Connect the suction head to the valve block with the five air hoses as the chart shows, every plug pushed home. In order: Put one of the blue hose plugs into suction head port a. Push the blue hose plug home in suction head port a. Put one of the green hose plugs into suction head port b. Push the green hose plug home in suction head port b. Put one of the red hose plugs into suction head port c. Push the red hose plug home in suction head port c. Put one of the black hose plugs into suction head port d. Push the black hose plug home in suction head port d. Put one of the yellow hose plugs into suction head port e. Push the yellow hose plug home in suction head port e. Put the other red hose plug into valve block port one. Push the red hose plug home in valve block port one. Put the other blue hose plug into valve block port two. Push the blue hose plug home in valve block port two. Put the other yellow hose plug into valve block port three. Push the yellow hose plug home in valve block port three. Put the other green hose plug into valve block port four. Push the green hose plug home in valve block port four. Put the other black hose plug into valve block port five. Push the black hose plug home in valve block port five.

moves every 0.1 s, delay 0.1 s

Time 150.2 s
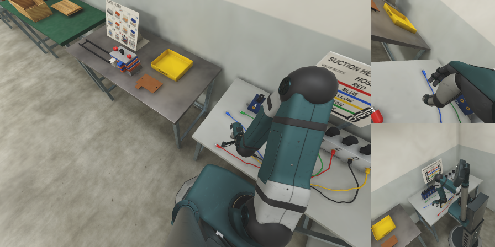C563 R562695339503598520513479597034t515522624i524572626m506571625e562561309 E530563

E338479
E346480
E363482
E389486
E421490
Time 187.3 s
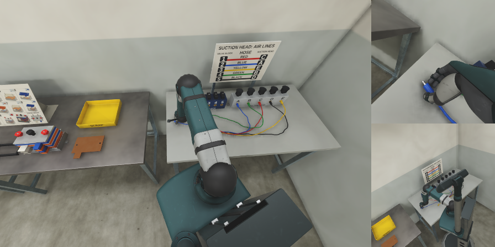C555 R482729416486599500492499600023t516528624i524566625m507566625e503594361 E473556

R499505498t503532487i498484495m499485494
Rt504539481i497480493m499481492
R499503499499500500500t504529486m499487495
Rt503525489i498484495
Rt502521491i499488496m500491497
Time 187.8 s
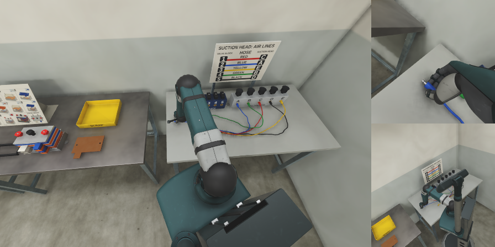C555 R482729416489599499487499599011t516537622i523563624m506561623e502594361 E473556

Rt502518492
Rt502521491i498487496m500491497
Rt502522491
hold
hold
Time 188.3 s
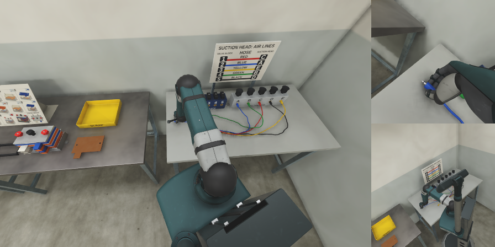C555 R482729416489599499487499599011t516536623i523563625m506561623e502594361 E473556

R500502498
R500501498
R500499498
R500494499
R499483499i498486495m499489496
R500472498499501501500t502516495i499489497m499492498
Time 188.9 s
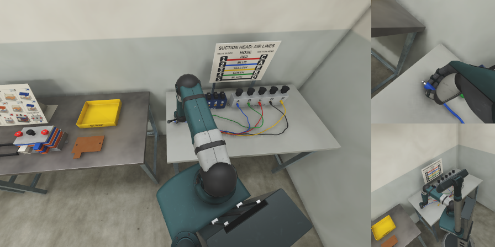C555 R482728415490599499487500599011t516536623i523563625m506561624e502593360 E473556

R502469490495506503500
R503471483491511506500t502518494i499489497m500492497
R504475480490514507500t502519493
R504478479489515507500t503522491i498488496m500490496
R504480479489515506500t503525490i497487495m499489495
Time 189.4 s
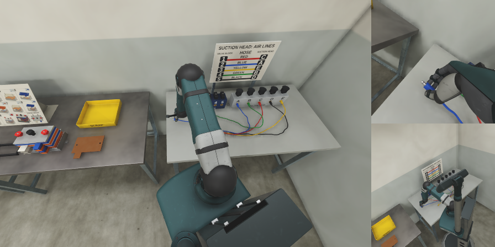C555 R483714409482598491500509600012t516535624i524562625m506561624e504578355 E473556

R504480479489515506500t503526488i497486494m499488494
R506482480490515505500t504527488i497484494m499487494
R508484482490516505500
R512487486491516504500t503524490i498486495m500488495
R515490491491517504500t503521492i499487496m500490496
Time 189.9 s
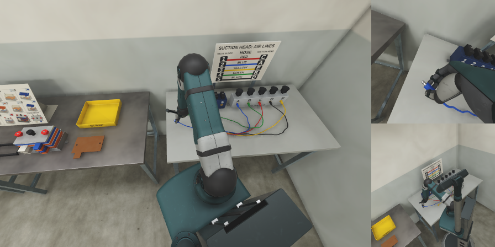C555 R485704398468593481525527593011t516535623i523562625m506560624e506566349 E473556

R520495495492517503500t502519493i499489496m500491496
R523498499493517503500
R527501503493518503500
R530504507494518502500
R534507509494518502500
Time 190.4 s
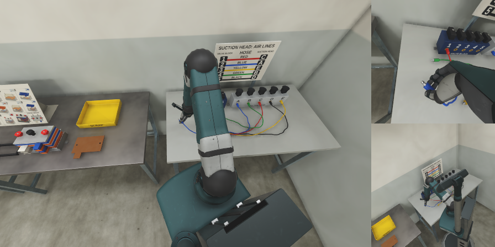C555 R494701396456588481550541576011t515534624i524561625m507560624e512563348 E473556

R535508510494518502500
R536508511495518502500
R536509511495518502500t503521492i498489496m499490496
R537509512495518502500
R536510513495518502500
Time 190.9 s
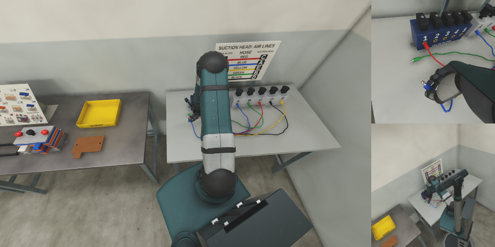C555 R511705401447584488569550552011t515534624i524561625m506560624e522567352 E473556

R536511515495519502500t503524491i498487496m499489495
R535514517495519502500t504527489i498485495m499488494
R534518521495518502500t504528488m500487494
R532521524495517502500i498484494
R527520523496514501500
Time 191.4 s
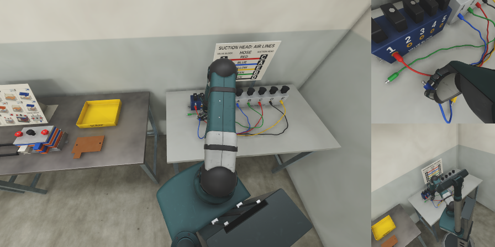C555 R528712410442581499579557522011t517535624i524562625m506560624e532577357 E473556

R520517519497511501500
R511510511
R504503504500502500500
hold
Rt501522492i497488496m498490496
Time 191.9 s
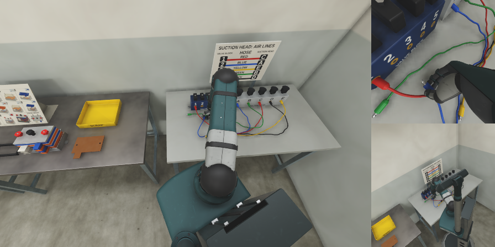C555 R537719418441580504581559506011t517535624i524561625m507559624e537587360 E473556

Rt501519493i497489496m498492496
Ri498489496
hold
R500500499
hold
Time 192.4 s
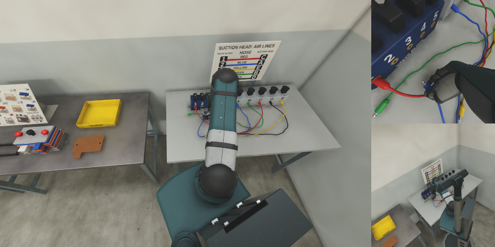C555 R537719418441580505581559506011t517534624i524562625m506559624e537587360 E473556

R500500504500499500500
R499500514501497500500
R498500525501495499500
R498500532502494499500t501521492i498488496m500491496
R498500533502494499500t501524490i498487495m500490495
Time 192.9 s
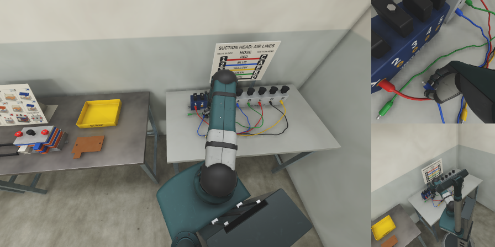C555 R537719423441581503580559510011t517534624i524562625m506559624e536590361 E473556

R499499528502494499500t502527488i497485494m500489494
R499499520t502528487m499488494
R499499510501498500500
Rt502528488
Rt501525490m500489495
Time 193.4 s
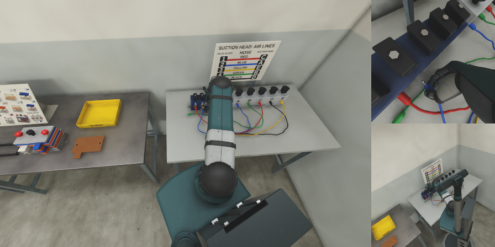C555 R536719435442581500580558518011t517535624i523562625m506559624e536598363 E473556

Rt500519493i499488496m500492496
R500500502501500500500
R499500506503498499500
R499500509504497499500i499489496
R499499509
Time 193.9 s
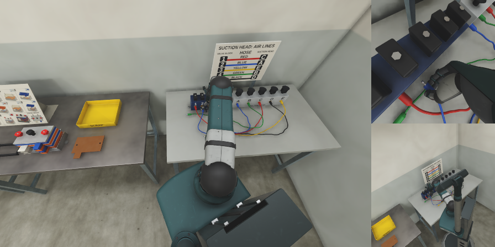C555 R536719436442581501580557520011t516534624i523561625m506560624e535598363 E473556

R499499507
R499500507501500500500
R500501505
Rt502521492m500491496
Rt504524490i498488496m500489495
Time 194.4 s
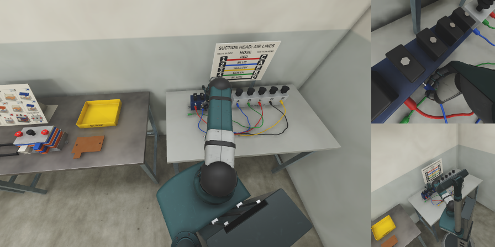C555 R536719440442582502580556523011t514534624i524561625m506560624e535600364 E473556

Rt505527488i497487495m499487494
Rt505528488i497486495
R499499501
R500499498
R500500496
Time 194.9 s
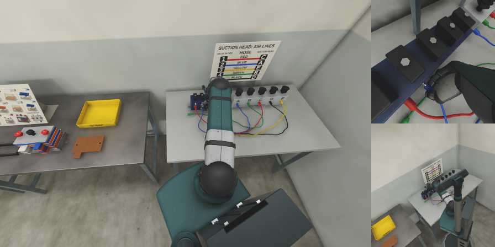C555 R536719440442582502580556523011t514535624i523561625m505560624e535600364 E473556

R500502496t504526489i498486495
R500502499t503520493i499490497m500491497
R500501502
R500500504i499489496m500492496
R500500504
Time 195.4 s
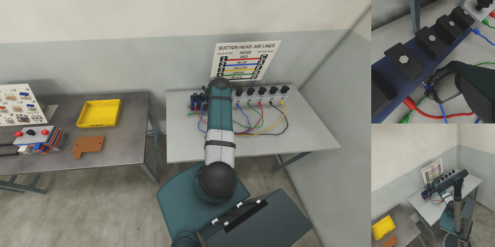C555 R536719439442582502580556523011t516534624i524562625m505559625e535600364 E473556

R500500504
Rt502522492m500491496
R499500501t502525490i498488496m500490495
Rt503528488i498486495m500488494
Rt503529487
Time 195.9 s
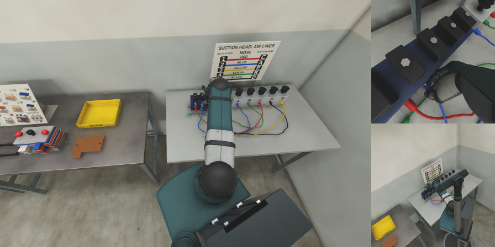C555 R536719440442582502580556523011t516534624i524561625m506559624e535601364 E473556

R499500502
R499500504
R499500505500499500500
R499499506
R499499507
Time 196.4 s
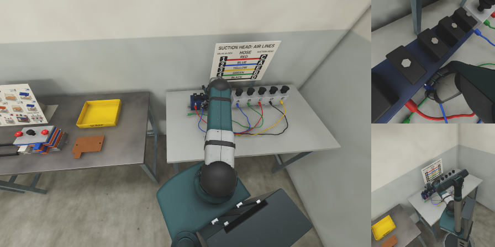C555 R535719441442582502580556523011t515535624i524561625m506560624e535602364 E473556

hold
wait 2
R498499506t506528487i497485494m499486493
R498499507
hold
hold
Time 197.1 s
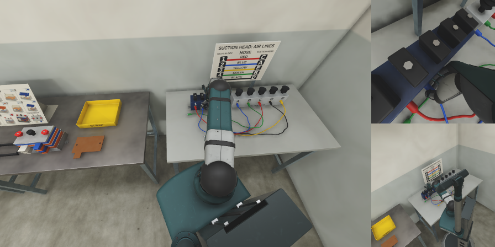C555 R535719442442582501580556523011t515535624i523561625m506560624e535603365 E473556

Rt504522491i499489496m499490495
R499500504t501508498i500496499m500496499
Rt500499500i500501500m500501500
R499500503t500497500i500503500m500503500
R499500501t501496500i500505500m500505500
R499500500500501500500
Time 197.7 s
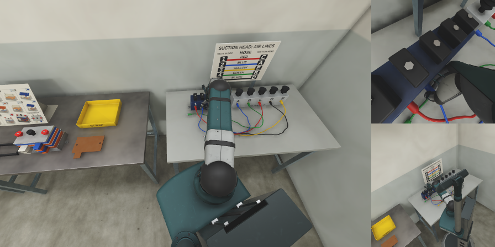C555 R536719442442582502580556523016t514531624i523562625m506562624e535603364 E473556

R500500496499508501500i500504500m500502500
R500501492499515502500
R501501489499519503500t500499500i500501500
R500500489499519503500t500499500i500499500m500501500
R500500489499519503500
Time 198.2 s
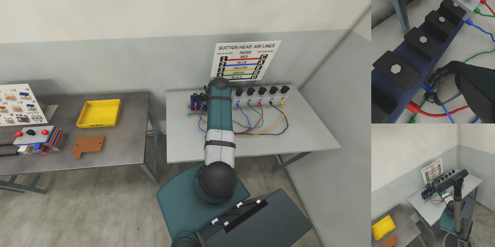C555 R536719439441580514581559505022t515529624i523567625m506564624e535600364 E473556

R500501490498519503500t500499500
R501501491498520503500i501500500
R500501492498520503500
R500500493499519502500m500501500
R500500495499517502500m500501500
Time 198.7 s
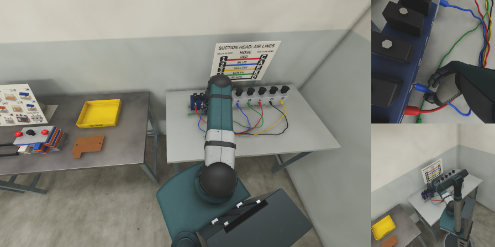C555 R536720435445578532574562476023t515528624i524566625m506565624e534596363 E473556

R500500497499511501500m500501500
Rm500500501
hold
R500500500500500500500
hold
Rt500504501i500497501m500495500
R498500500
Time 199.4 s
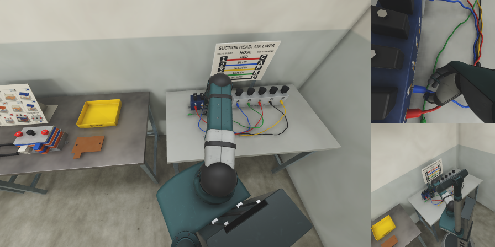C555 R536720434449577538570563466023t515528624i524566625m506566625e534595363 E473556

R497499500500499500500t500505500i500496500m500495500
R497499500t500507500i500494500m500494500
Ri500494500m500495500
Rt500506500i500494500m500494500
Rt500506499i500493499m500494499
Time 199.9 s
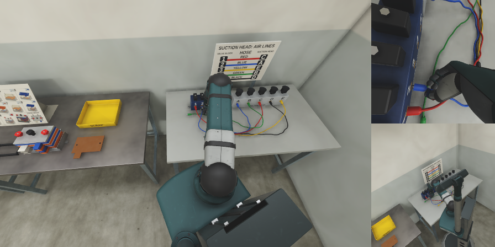C555 R535719434449577538570563466009t515535625i524559626m506558626e533594363 E473556

Rt500507499i500494499m500494499
Rt500508499i500494500m500493499
Rt500505499i499499500m500498499
Rt501520493i497492497m499490495
Rt503535485i495485493m498483491
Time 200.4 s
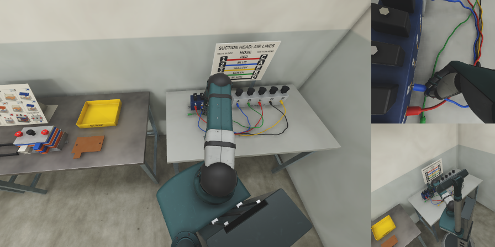C555 R535719434449577538570563466004t516536626i525553627m507555627e533594363 E473556

Rt505545475i495480489m498478487
R500500501t506548472i494478488m497477486
R500500503
R500500506t504541479i495480490m498481489
R500499510t503535483i495483492m498483490
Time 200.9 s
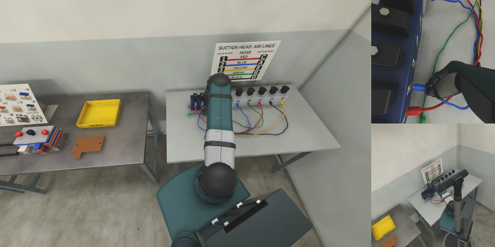C555 R535719434449577538570563466000t516538625i524553626m507554626e533595363 E473556

R500499513t504539480i494481491m498481489
R500499515t505543477i493479490m498478487
R501498516t506547472i492477488m498476485
R501497517t507549469i491475487m498475484
R502497518
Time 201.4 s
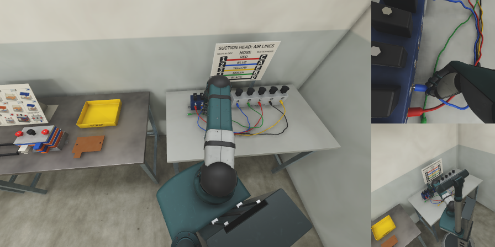C555 R535720436448578536570563465000t515539625i525554626m506554626e533597365 E473556

R502497518
R503496518
R502496517503501500500i492473486
R499498517
R496499516
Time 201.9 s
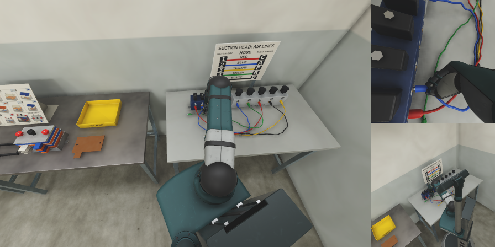C555 R536719437448578536570562465000t515540625i525555627m506553626e534597365 E473556

R496499511
R498499508
R499499507
hold
hold
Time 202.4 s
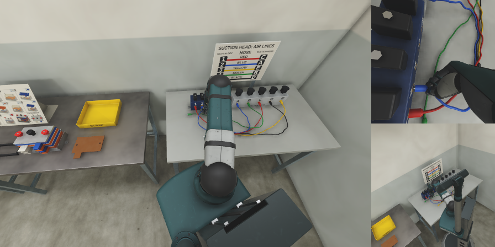C555 R536719436449577537570563465000t515540625i524555627m506553626e534596364 E473556

R497501508
R495503507501499500500
R495503508
R496503510
R497502511
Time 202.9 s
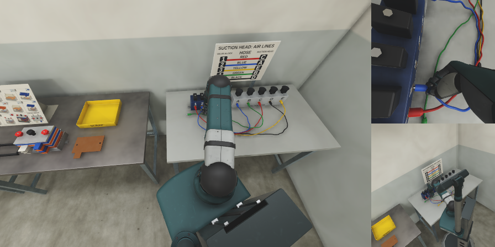C555 R535720436448577537570563466000t515540625i524555627m506553626e533596364 E473556

R497501511
R497501512
R496500512
hold
R497500512
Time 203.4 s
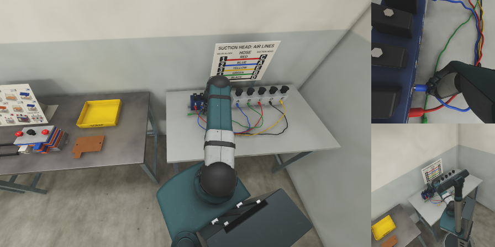C555 R535720437448577537570563466000t515540625i524555627m506553626e533597365 E473556

hold
R497501512
R497501508
R498501505
R498501505
R498501505
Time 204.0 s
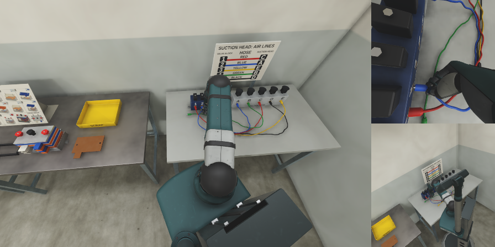C555 R535720436449577537570563466000t515540625i524555627m506553626e533596364 E473556

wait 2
R498501506
R498500507
R498500509
R498500510
R498500511
R498501511
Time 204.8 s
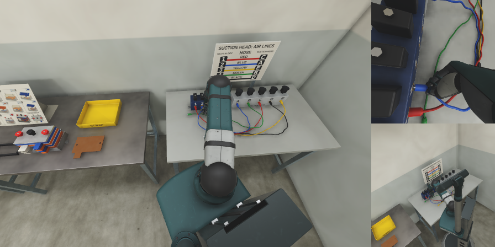C555 R535720436448577537570563466000t515540625i524555627m506553626e533596364 E473556

R498502512
R498503512
hold
R497503512
R497502512
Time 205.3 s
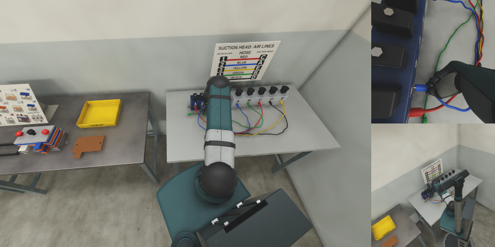C555 R535720437448577537570563466000t515540625i524555627m506553626e533597365 E473556

R498501511
R498501508
R498501504
hold
hold
R499501505
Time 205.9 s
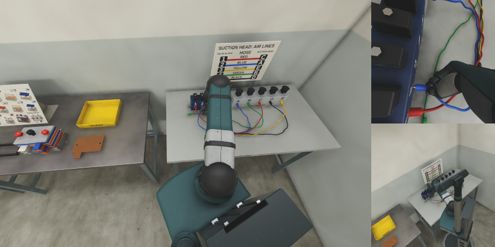C555 R535720436449577537570563466000t515540625i524555627m506553626e533596364 E473556

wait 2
R499502506
R499502507
R498502508
R498503510
R498502511
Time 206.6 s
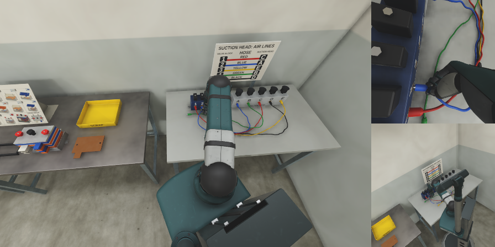C555 R535720436448577537570563466000t515540625i524555627m506553626e533596364 E473556

R499501511
R499501512
R499500512
hold
R499500512
hold
R498501512
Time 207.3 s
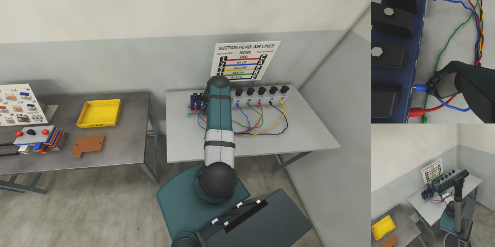C555 R535720436448577536570563466000t515540625i524555627m506553626e533597365 E473556

R499501508
R499501505
R499501504
hold
hold
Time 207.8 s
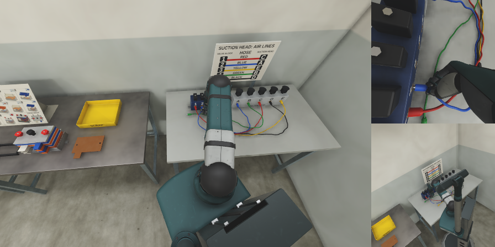C555 R535720435449577537570563466000t515540625i524555627m506553626e533596364 E473556

R500501501500500500500
hold
hold
hold
hold
R500500501
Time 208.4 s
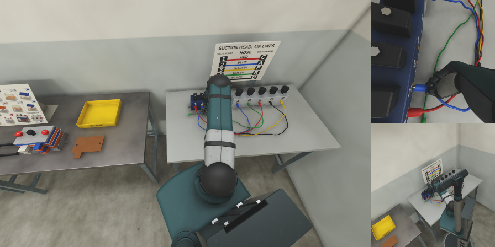C555 R535720435449577537570563466000t515540625i525555627m506553626e534596364 E473556

hold
hold
hold
R500500500
hold
hold
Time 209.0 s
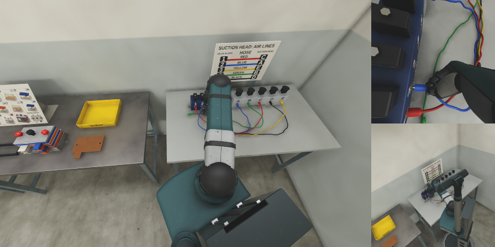C555 R535720434449577537570563466000t515540625i525555627m506553626e534595363 E473556

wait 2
Rt505538478i494479490m498481488
Rt502514493i498496497m500497495
Rt500492499i500510500m500510499
Rt499486500i499511499m500512499
Rt499484500i499512499m500512500
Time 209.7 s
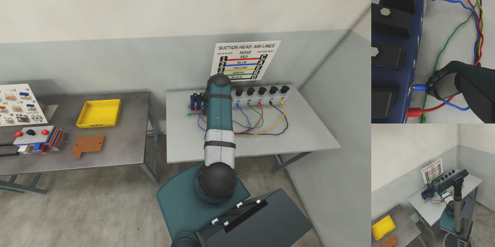C555 R535720435449577537570563466002t516540624i525557626m507557625e534595363 E473556

Rt499490500i499506499m500506500
Rt500497500i500501500
Rt500501500i500499500m500499500
hold
hold
R499501503
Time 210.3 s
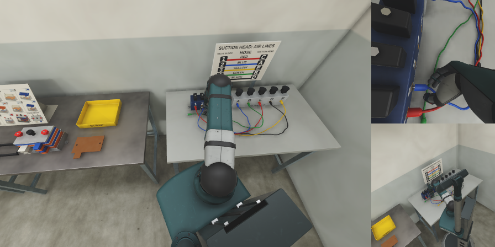C555 R535720434449577537570563466025t515527624i524566625m507567625e534595363 E473556

R499501505
hold
R500500500
R500500498
R500500498501501500500
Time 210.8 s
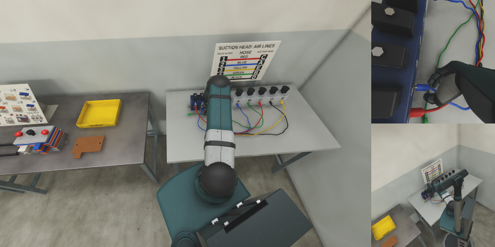C555 R535720436449577537570563466024t515527624i524566625m507566625e533596363 E473556

R501500497
R502499496
R502498497
R502499498
R501500498
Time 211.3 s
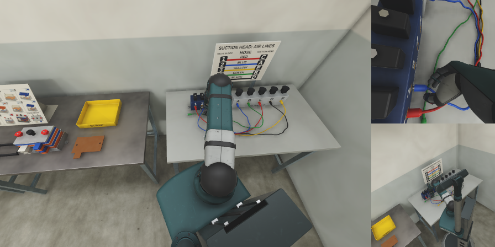C555 R536720434449577538570563466024t515527624i524566625m507566625e534595363 E473556

hold
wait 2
Rt500504500i500496500m500496500
R500501500
Ri500496500m500496500
Rt500503500i500495500m500496500
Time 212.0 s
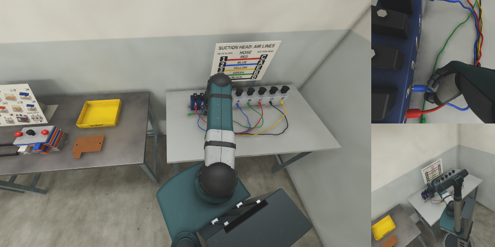C555 R536720434449577538570563466019t515530624i524564625m507564625e534595363 E473556

Rt500503500m500496500
Rt500503500i500495500m500496500
Rt500503500i500495500m500496500
Rt500503500i500495500m500496500
Rt500503500i500495500m500496500
